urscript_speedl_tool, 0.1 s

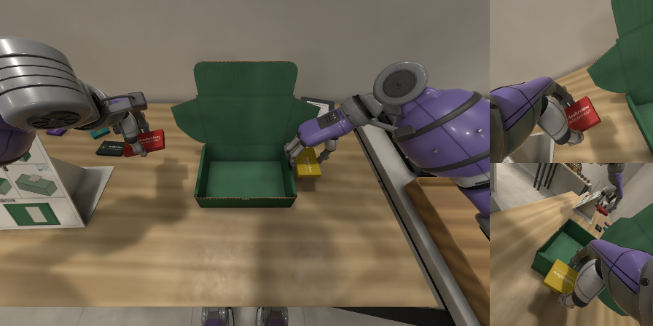R 157 368 268, 0 100 0, -100 0 -3, 50, tips 15 14 124, 23 79 125, 6 79 125, -10 43 56. L -233 303 275, 0 100 0, 32 0 -95, 50, tips 15 -14 124, 24 -78 125, 6 -79 125, -10 -42 56. Base. Head 0 55. Camera 1259, 0 82 57, 100 0 0

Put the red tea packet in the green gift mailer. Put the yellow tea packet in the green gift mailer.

speedl(in_tool([0.003, 0.161, 0.009, 0.00, 0.00, 0.00]), a=5) # right
rq_move(162) # right
set_thumb([0.000, 0.000, 0.000]) # right
set_index([0.000, 0.000, 0.000]) # right
set_middle([0.000, 0.000, 0.000]) # right
set_ring([0.000, 0.000, 0.000]) # right
speedl(in_tool([0.184, 0.072, 0.064, 0.03, -0.02, 0.43]), a=5) # left
rq_move(162) # left
set_thumb([0.000, 0.000, 0.000]) # left
set_index([0.000, 0.000, 0.000]) # left
set_middle([0.000, 0.000, 0.000]) # left
set_ring([0.000, 0.000, 0.000]) # left
set_base([0.000, 0.000, 0.00])
set_head([0.00, 0.00])
